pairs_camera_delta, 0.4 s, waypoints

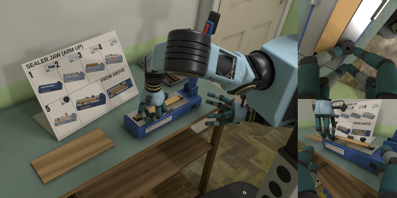R 233 37 1047, -98 -13 13, 18 -61 77, 112, tips 19 -66 131, 19 66 131, -19 66 131, -19 -66 131. L 8 69 1007, -4 80 60, 94 24 -25, 15, tips 18 16 129, 19 -15 130, -19 -5 131, -19 5 130. Base. Camera 757, 4 -79 -62

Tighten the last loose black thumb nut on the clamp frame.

R: position x=+0 y=+0 z=+0 thumb thumb_x=+0 thumb_y=+0 thumb_z=+0 index index_x=+0 index_y=+0 index_z=+0 middle middle_x=+0 middle_y=+0 middle_z=+0 ring ring_x=+0 ring_y=+0 ring_z=+0 | L: position x=+0 y=-3 z=+3 rotation rx=-0.1 ry=+5.5 rz=+3.7 grip=-15 thumb thumb_x=+0 thumb_y=-23 thumb_z=-11 index index_x=+4 index_y=+39 index_z=-27 middle middle_x=+0 middle_y=+38 middle_z=-31 ring ring_x=+0 ring_y=-38 ring_z=-31 | base forward=+0 left=+0 turn_left=+0.0
